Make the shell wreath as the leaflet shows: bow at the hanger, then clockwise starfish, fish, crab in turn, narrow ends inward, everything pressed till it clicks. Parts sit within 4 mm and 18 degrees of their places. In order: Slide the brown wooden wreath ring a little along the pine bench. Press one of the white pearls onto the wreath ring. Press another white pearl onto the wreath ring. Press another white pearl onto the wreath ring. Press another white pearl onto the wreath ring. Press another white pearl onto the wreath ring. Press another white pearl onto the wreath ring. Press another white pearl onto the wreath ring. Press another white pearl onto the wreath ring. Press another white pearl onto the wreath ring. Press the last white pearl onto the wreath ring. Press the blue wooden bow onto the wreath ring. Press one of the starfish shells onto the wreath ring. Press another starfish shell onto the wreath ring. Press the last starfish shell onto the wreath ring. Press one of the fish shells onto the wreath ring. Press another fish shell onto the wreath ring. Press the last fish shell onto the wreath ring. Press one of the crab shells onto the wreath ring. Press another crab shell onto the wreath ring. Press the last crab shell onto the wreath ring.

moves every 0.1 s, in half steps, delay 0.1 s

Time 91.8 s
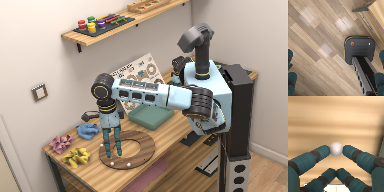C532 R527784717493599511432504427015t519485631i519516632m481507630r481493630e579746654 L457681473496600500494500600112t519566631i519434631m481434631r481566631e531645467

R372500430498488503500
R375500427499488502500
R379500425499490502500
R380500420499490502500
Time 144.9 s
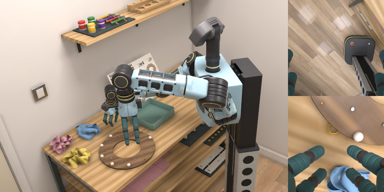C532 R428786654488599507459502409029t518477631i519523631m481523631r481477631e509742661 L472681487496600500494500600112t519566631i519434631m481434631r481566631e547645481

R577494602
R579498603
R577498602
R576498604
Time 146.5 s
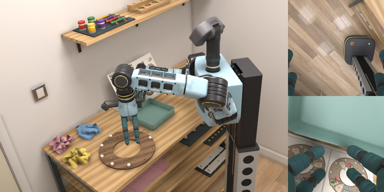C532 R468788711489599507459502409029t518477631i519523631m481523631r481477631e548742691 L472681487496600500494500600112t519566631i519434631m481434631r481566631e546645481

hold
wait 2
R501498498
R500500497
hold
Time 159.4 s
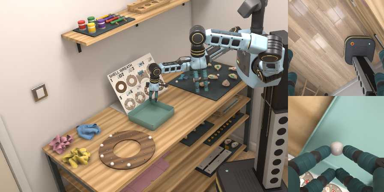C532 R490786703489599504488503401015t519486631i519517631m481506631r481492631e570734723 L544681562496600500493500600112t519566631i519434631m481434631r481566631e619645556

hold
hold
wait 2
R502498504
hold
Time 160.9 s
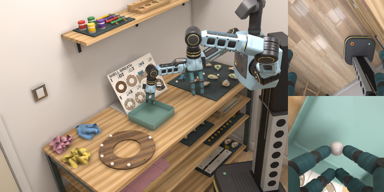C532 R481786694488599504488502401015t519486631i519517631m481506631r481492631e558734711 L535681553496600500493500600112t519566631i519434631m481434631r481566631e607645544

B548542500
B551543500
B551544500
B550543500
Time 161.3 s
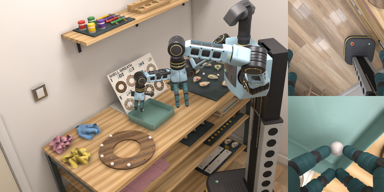C532 R464787677488599504488503401015t519486631i519517631m481506631r481492631e544734697 L518681536496600500493500600112t519566631i519434631m481434631r481566631e593645530

B547540500
B542536500
B535530500
B527524500
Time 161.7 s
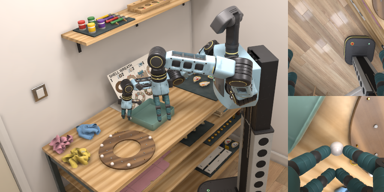C532 R444787656488599504488503401015t519486631i519517631m481506631r481492631e523735675 L498682514496600500493500600112t519566631i519434631m481434631r481566631e572645508

B519516500
B509508500
hold
hold
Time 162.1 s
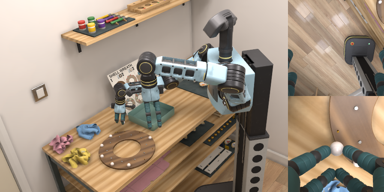C532 R438787650488599504488503401015t519486631i519517631m481506631r481492631e519735670 L492682508496600500493499600112t519566631i519434631m481434631r481566631e568645503

hold
hold
hold
hold
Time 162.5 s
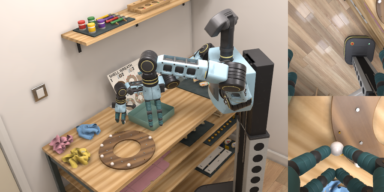C532 R439786651488599504488502401015t519486631i519517631m481506631r481492631e518734670 L493681509496600500493500600112t519566631i519434631m481434631r481566631e567645503

hold
hold
hold
hold
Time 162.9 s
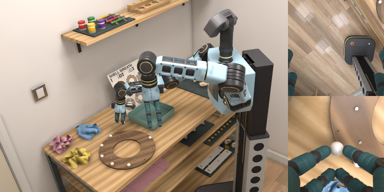C532 R439786651488599504488503401015t519486631i519517631m481506631r481492631e518734670 L493681509496600500493500600112t519566631i519434631m481434631r481566631e567645503

hold
hold
R503514497
R503530493
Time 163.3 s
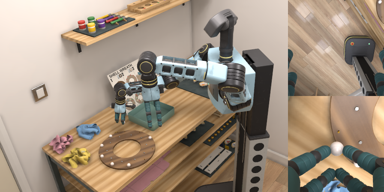C532 R438787651488599504488503401015t519486631i519517631m481506631r481492631e518734670 L493681509496600500493500600112t519566631i519434631m481434631r481566631e567645503

R503548493
R501554496
R503542500
R503526500
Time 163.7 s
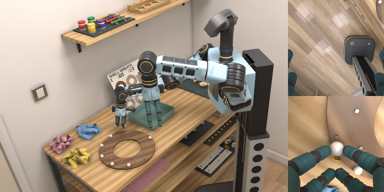C532 R438793649488599504488503401015t519486631i519516631m481506631r481492631e518735668 L493681509496600500493500600112t519566631i519434631m481434631r481566631e567645503

hold
hold
hold
hold
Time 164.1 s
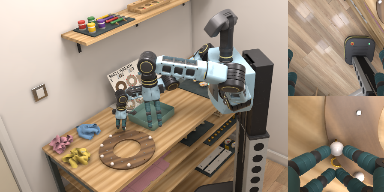C532 R438797649488599504488503401015t519486631i519516631m481506631r481492631e519735667 L493681509496600500493500600112t519566631i519434631m481434631r481566631e567645503

R502500501
R503504503
R503508503
R503512503
R502512501
R502512501
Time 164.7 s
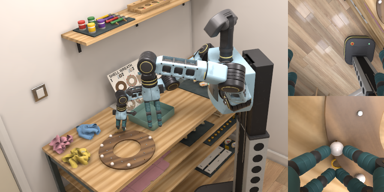C532 R438799649488599504488503401015t519486631i519516631m481506631r481492631e518735666 L493681509496600500493500600112t519566631i519434631m481434631r481566631e567645503

R502512501
R502512501
R502512501
R503514503
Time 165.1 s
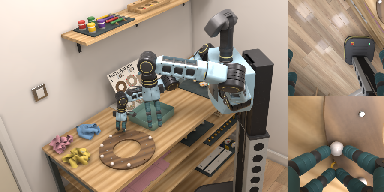C532 R438801649488599504488503401015t519486631i519516631m481506631r481492631e518734665 L493681509496600500493500600112t519566631i519434631m481434631r481566631e567645503

R504514501
R504512501
hold
hold
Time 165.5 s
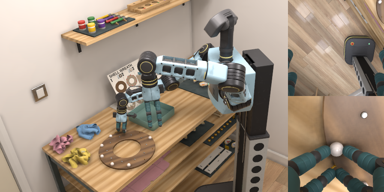C532 R438803649488599504488503401015t519485631i519516630m481506631r481492631e518734665 L493681509496600500493500600112t519566631i519434631m481434631r481566631e567645503

hold
R502500501t500501500i500499500m500498499r500502499
R502492501m500499500r500501500
R503472503t500498500i500502500m500502500r500498500
R506450505t500496500i500504500m500504500r500496500
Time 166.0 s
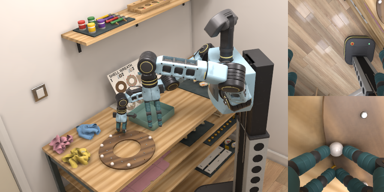C532 R438802649488599504488503401015t519485631i519516630m481506631r481492631e518734665 L493681509496600500493500600112t519566631i519434631m481434631r481566631e567645503

R520426516t500493500i500507500m500509500r500491500
R536416534t500494500i500507500m500516500r500487500
R562428557t500496500i500503500
R580448579t500498500i500501500
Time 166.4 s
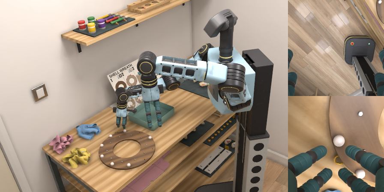C532 R441790652487599504488502401028t519479631i519522630m481516631r481482631e523739674 L493681509496600500493500600112t519566631i519434631m481434631r481566631e567645503

R593470592r500496500
R598486599
R595496602i500500501
R595500605
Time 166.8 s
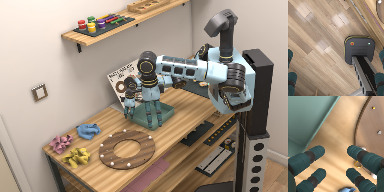C532 R454785665486599504488502401029t519477631i519523630m481523631r481477631e533744687 L493681509496600500493500600112t519566631i519434631m481434631r481566631e567645503

R594498609
R595498612
R590498611
R586498610e591480565
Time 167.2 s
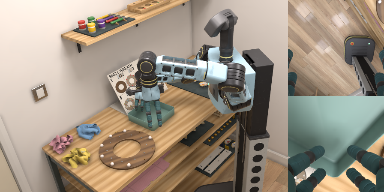C532 R472785686487599504488502401029t519477631i519523631m481523631r481477631e553745706 L493681509496600500493500600112t519566631i519434631m481434631r481566631e567645503

R583496610e590476557
R582496612e591474547
R584498613
R584500613501502498500
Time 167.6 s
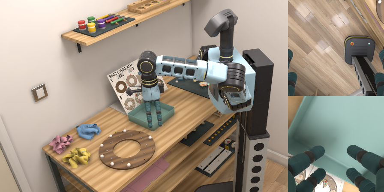C532 R484785702487599503488502401029t519477631i519523631m481523631r481477631e565742713 L493681509496600500493500600112t519566631i519434631m481434631r481566631e567645503

R582502615
R579502615
R577502618
R576502620
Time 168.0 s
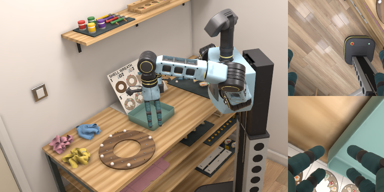C532 R497785721487599503487501401029t519477631i519523631m481523631r481477631e580738717 L493681509496600500493500600112t519566631i519434631m481434631r481566631e567645503

R574504621
R574504621
R573502620
R570500620
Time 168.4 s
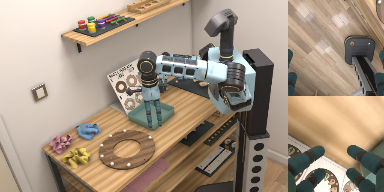C532 R509786741487599503487501401029t519477631i519523631m481523631r481477631e589736717 L493681509496600500493500600112t519566631i519434631m481434631r481566631e567645503

R567500621
R567500621
R569504622
R569508622
